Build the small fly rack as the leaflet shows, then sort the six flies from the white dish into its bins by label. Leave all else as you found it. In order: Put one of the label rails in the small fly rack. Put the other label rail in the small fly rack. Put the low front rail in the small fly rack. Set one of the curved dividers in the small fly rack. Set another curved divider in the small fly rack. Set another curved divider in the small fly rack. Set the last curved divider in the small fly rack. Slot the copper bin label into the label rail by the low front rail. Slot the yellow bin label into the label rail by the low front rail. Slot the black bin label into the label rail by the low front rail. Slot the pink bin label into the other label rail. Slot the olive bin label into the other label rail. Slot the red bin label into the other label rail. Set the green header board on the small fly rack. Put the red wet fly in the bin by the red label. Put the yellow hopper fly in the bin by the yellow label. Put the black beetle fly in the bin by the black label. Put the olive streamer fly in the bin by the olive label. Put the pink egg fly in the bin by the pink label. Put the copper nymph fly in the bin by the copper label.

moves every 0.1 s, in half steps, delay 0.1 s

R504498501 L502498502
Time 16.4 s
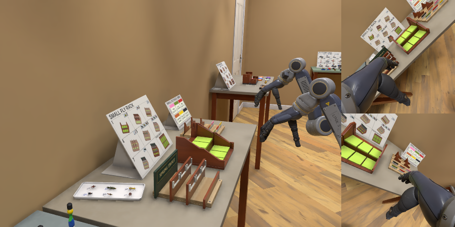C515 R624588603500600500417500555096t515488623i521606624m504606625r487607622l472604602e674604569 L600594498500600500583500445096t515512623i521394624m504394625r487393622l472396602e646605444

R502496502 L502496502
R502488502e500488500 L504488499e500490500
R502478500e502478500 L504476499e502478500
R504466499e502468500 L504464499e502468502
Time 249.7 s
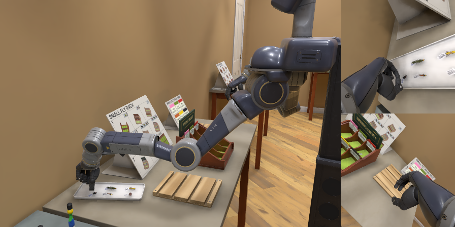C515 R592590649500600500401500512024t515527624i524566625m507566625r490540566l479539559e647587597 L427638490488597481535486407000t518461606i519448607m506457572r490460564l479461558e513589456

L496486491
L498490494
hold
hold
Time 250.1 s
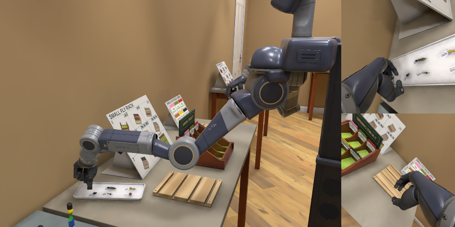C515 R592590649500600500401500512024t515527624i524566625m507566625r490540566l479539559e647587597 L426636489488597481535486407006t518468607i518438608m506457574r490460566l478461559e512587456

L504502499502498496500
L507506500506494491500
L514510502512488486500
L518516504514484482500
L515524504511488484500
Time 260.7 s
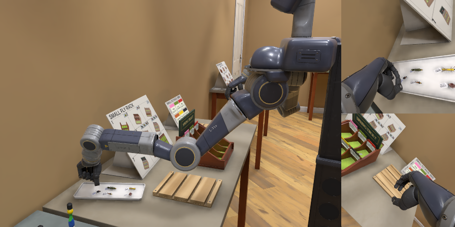C515 R592590649500600500401500512024t515527624i524566625m507566625r490540566l479539559e647587597 L432635493504599491545490411000t517460607i519448609m507457574r490459566l478461559e513588457

L499502496t500499499i500501498l500500498
L492504493t500504500i499495499m499500500r499500500l500501500
L488504491t500508501i499490500m500500502r500500502l500500501
L488504491t500508502i499490501r500500502l500500502
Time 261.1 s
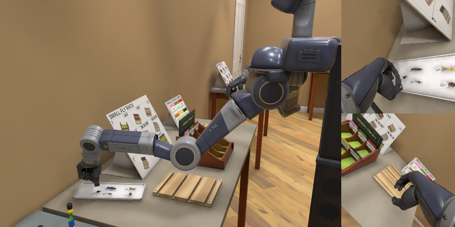C515 R592590649500600500401500512024t515527624i524566625m507566625r490540566l479539559e647587597 L431636492505599490545489411000t518462606i519446607m506457573r490460564l479461558e512587457

L494502495t500505500m500500501
hold
hold
hold
L506502501503502500500
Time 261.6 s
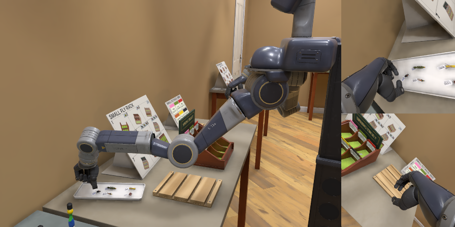C515 R592590649500600500401500512024t515527624i524566625m507566625r490540566l479539559e647587597 L429636491505599491545490411006t518468606i518438608m506457574r490460566l479461560e511586457

L510508503503504500500
L515516506504508502500
L518524511504510502500
L513526508504506502500
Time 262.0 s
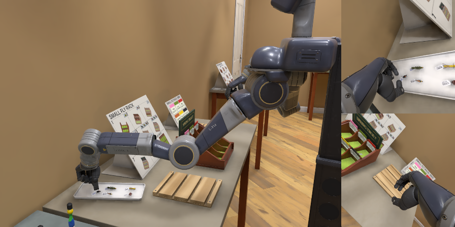C515 R592590649500600500401500512024t515527624i524566625m507566625r490540566l479539559e647587597 L431638492504600492542492409006t518468606i518438608m506457574r490460566l479461560e512588457

L507524502
L503520500
L502514499t500496500i500505499
L502506499t500495500
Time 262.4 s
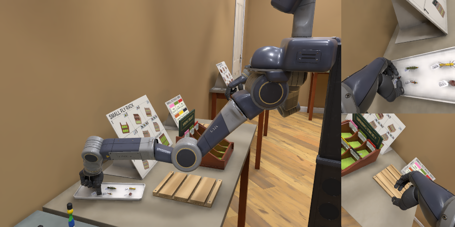C515 R592590649500600500401500512024t515527624i524566625m507566625r490540566l479539559e647587597 L433644494503600494539493408006t518468606i518438608m506457574r490460566l479461560e514589457

L502506496i501505500
Li501504501
Lt500503500i500500501
Lt500500499i500501499m500500499r500500498l500500499
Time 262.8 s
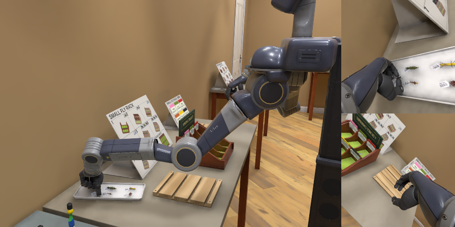C515 R592590649500600500401500512024t515527624i524566625m507566625r490540566l479539559e647587597 L432644494502600494539494408000t518464606i519443607m506457574r490460566l479461560e514589457

Lt500499498m500500497r500500497l501500497
Lt500497498i500503499
Lt500498499i500502500m500500497r500500497l501500497
Lm500500497r500500497l500500498
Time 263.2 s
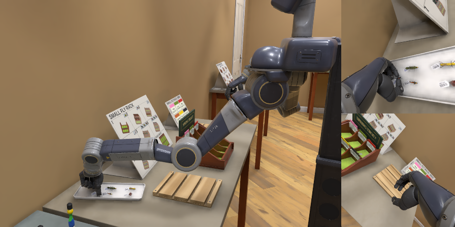C515 R592590649500600500401500512024t515527624i524566625m507566625r490540566l479539559e647587597 L432644494502600494539494408000t518465605i519444606m506457571r490460563l479461557e514589457

Lt500498500i500502500m500500497l500500498
Lm500500497r500499497l500499498
Lm500500497
L502496496t500497499m500499498
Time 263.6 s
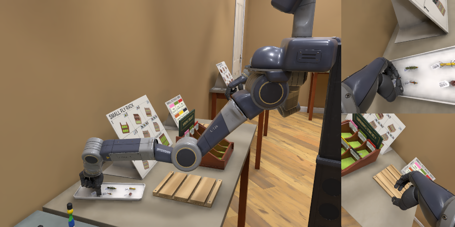C515 R592590649500600500401500512024t515527624i524566625m507566625r490540566l479539559e647587597 L432644494502600494539494408000t518465606i519445606m506457567r490459560l479460554e514589457

L502486496
L503472498r499499499l500500499
L504456499t500498500m500500501r499499500l500499500
L504434499r500500501l500500501
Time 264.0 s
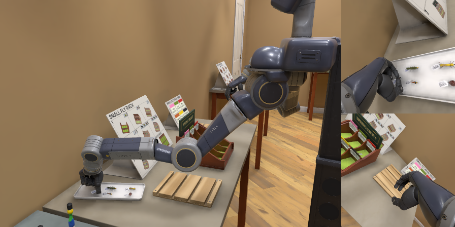C515 R592590649500600500401500512024t515527624i524566625m507566625r490540566l479539559e647587597 L433642494503600494539494408000t517464606i519444607m506456566r490459559l479460554e514589457

L510416503
L535418514500498500500i500502500m500500501
L564434525500494500500
L581454535502494499500
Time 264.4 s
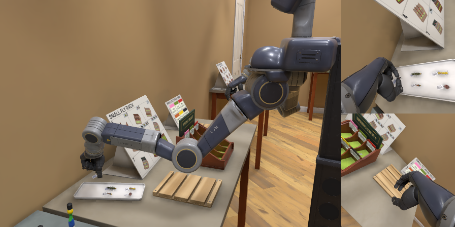C515 R592590649500600500401500512024t515527624i524566625m507566625r490540566l479539559e647587597 L438624496502600494541494409000t517465606i519444607m506456567r490459560l478460555e518593457

L589468539502494499500t501497499
L595482537500492497500t500497499i500502499
L598488537500492497500i500502499m500500499r500500499l500500499
L476502488500502500500t500497501i500503501m500500507r500501506l501501505
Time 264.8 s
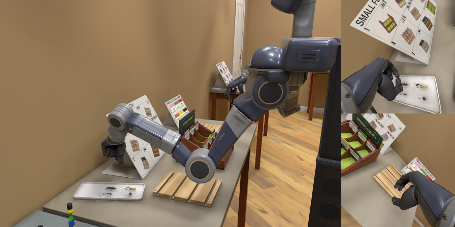C515 R592590649500600500401500512024t515527624i524566625m507566625r490540566l479539559e647587597 L455617503502600495545494411000t518462606i519446607m506456567r490459560l478460555e526600458

Lt500497501
Lt500497501
Lt500499499i500502499l500500501
Lt501496497i501504497m500500498r500500498l500500498
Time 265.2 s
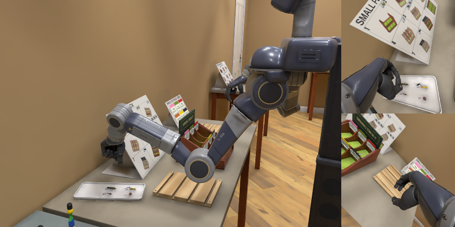C515 R592590649500600500401500512024t515527624i524566625m507566625r490540566l479539559e647587597 L452618502502600495544494411000t517460607i519448609m507456574r490460566l479461559e524599458

L505498496501502502500t501497497
L508500491501504502500t500501499i500499499l500500499
L514510485504508502500t500506501i499493500m500500501r500500501l500500501
L526538475508516501500t500509502i499489500m500500502r500500502l500500502
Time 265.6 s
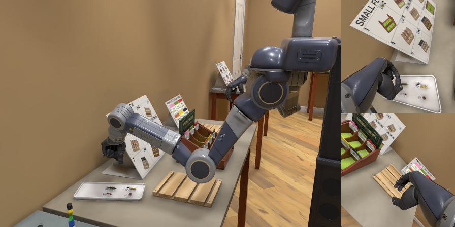C515 R592590649500600500401500512024t515527624i524566625m507566625r490540566l479539559e647587597 L453618501501600495542495409000t517460606i519447607m507456572r490460564l479461558e526600457

L537560470510520503500t500508501
L539570468510520503500
L531566474510516503500
L516550485
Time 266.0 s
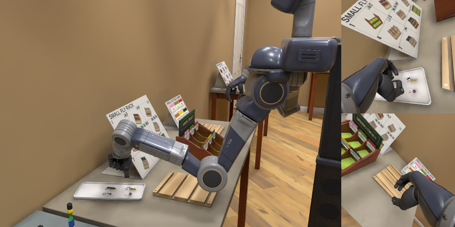C515 R592590649500600500401500512024t515527624i524566625m507566625r490540566l479539559e647587597 L460631496499600502529503404007t517469607i518437607m507456574r490460566l479461559e537606454

L505530494500502500500
L502514499
hold
hold
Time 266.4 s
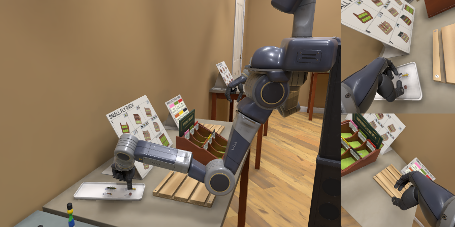C515 R592590649500600500401500512024t515527624i524566625m507566625r490540566l479539559e647587597 L461637495499600503527504404007t517469607i518437607m507456574r490460566l479461559e538607454

L504500502500502500500
L508506507
L511514512500504500500
L512522513500506500500
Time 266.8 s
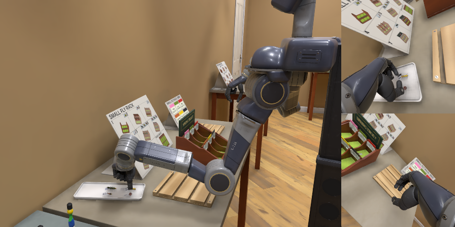C515 R592590649500600500401500512024t515527624i524566625m507566625r490540566l479539559e647587597 L462638496499600503526503404007t517469607i518437607m507456574r490460566l479461559e538607454

L509526508
L507524502
L502518499
L502512499t500495499i500504500
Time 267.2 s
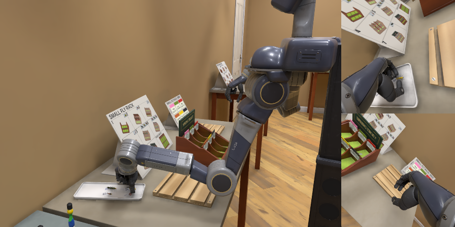C515 R592590649500600500401500512024t515527624i524566625m507566625r490540566l479539559e647587597 L464643498499600503524503403007t517469607i518437607m507456574r490460566l479461559e540608454

L502508499t500495500
Li500505500
Li500504501
Lt500501501i500500501
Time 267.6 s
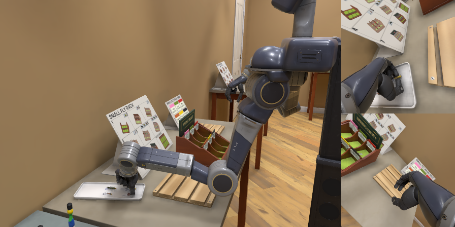C515 R592590649500600500401500512024t515527624i524566625m507566625r490540566l479539559e647586597 L464644498499600503524503403001t517465606i518441607m507456574r490460566l479461559e540608454

L500506497t500502499i500501499
Lt500500498i500502498m500500497r500500497l500500497
hold
Lt500498500i500502500m500500497
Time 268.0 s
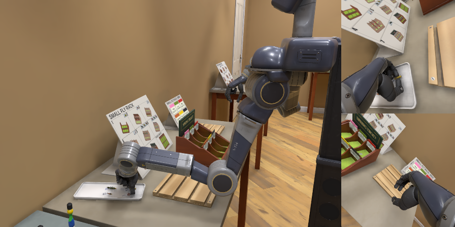C515 R592590649500600500401500512024t515527624i524566625m507566625r490540566l479539559e647587597 L464645498499600503523503403001t517465605i519442606m507456572r490460564l479461558e540608454

Lm500500497r500500497l501499498
Lm500500497l501499498
L500502497i500502500m500500497r500500497l500499498
L500498497i500503500m500500497r499499498l500500498
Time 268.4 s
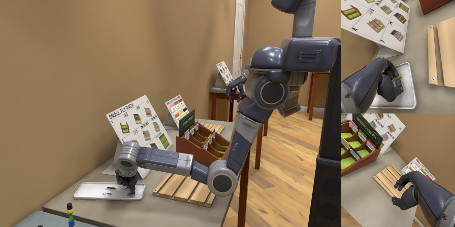C515 R592590649500600500401500512024t515527624i524566625m507566625r490540566l479539559e647587597 L464645498499600503523504403000t517465605i519443607m507456569r491460561l479460555e540608454

L500488497
L499472496
L504458499501502502500t501497499i501503499r500499499l500499499
L525450514
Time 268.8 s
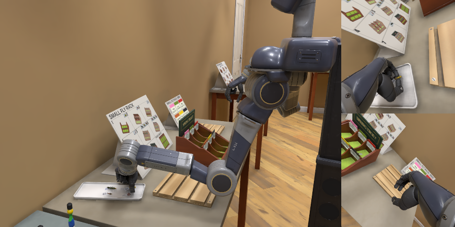C515 R592590649500600500401500512024t515527624i524566625m507566625r490540566l479539559e647587597 L464642498499600503524503403000t517465606i518443608m507456566r490459559l479460554e540608454

L548448531500504500500
L566454545500506503500
L574462552498506504500
L576466555498506504500
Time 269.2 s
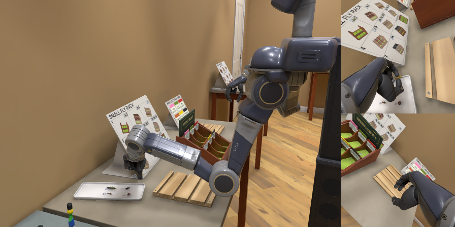C515 R592590649500600500401500512024t515527624i524566625m507566625r490540566l479539559e647587597 L473631504497600503520504402000t518465606i519443608m507456566r490458558l478459553e544609455

L577468557500506503500
L580470557500506503500
L582472556500506503500
L583474558500508503500
